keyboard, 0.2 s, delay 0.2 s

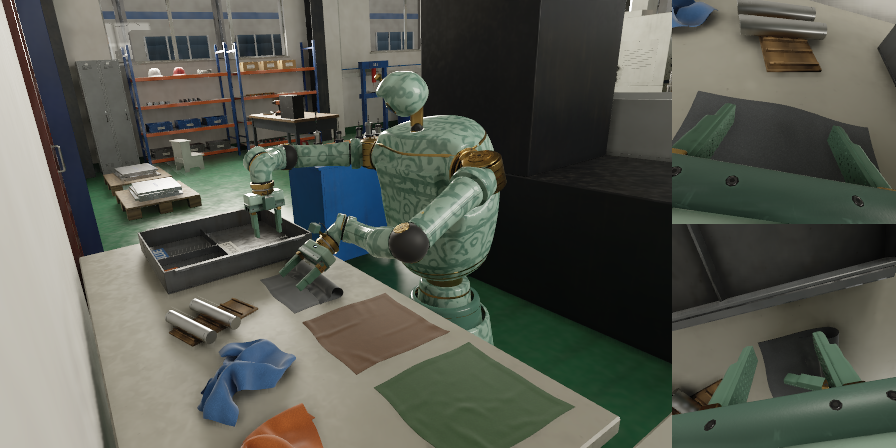R -235 439 1260, 1 100 0, 85 0 52, 60. L -157 531 1110, -74 50 -45, -52 0 85, 100. Base. Camera 570, -2 32 95, 100 7 0

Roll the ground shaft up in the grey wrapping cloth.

L> d7 r4 w4
